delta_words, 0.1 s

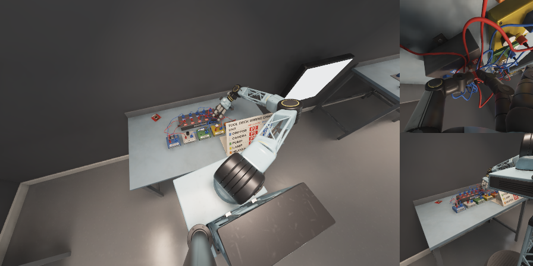R 132 940 809, -67 71 -23, -9 -38 -92, 5, tips 0 5 164, 30 125 156, 0 33 181, -30 125 156. Camera 1880, 0 85 53, 100 0 0

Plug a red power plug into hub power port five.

R left 2 away 5 tipaway 0 close 5t500504497i500501499m500487497r500502498
